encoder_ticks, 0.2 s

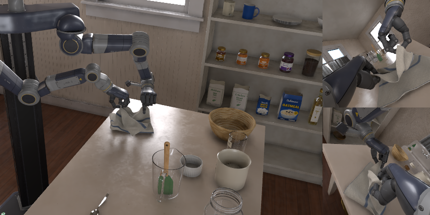R joints -84 50 22 61 -9 -67 -13, 241 389 69, 3 8 -100, 24 97 9, 0, tips 18 38 106, 19 51 108, 6 45 62, -10 43 56, -22 42 51. L joints 68 88 146 72 -85 -114 -164, 277 496 51, 63 -30 -72, -65 31 -69, 0, tips 14 -41 123, 17 -52 125, 7 -45 62, -10 -43 56, -22 -41 51. Torso joints 658. Camera 1602 -218 904, -75 46 -48, 48 87 7
1087,2614,2301,2746,1943,1291,1903,0,18,38,106,19,51,108,6,45,62,-10,43,56,-22,42,51,2817,3047,3713,2870,1082,749,179,0,14,-41,123,17,-52,125,7,-45,62,-10,-43,56,-22,-41,51,658

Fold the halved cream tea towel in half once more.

1134,2640,2299,2738,2023,1229,1767,0,21,61,90,25,30,91,6,45,63,-11,43,56,-21,42,51,2815,3050,3713,2873,1082,748,179,0,21,-78,101,25,-13,99,7,-44,63,-11,-43,55,-21,-41,51,658
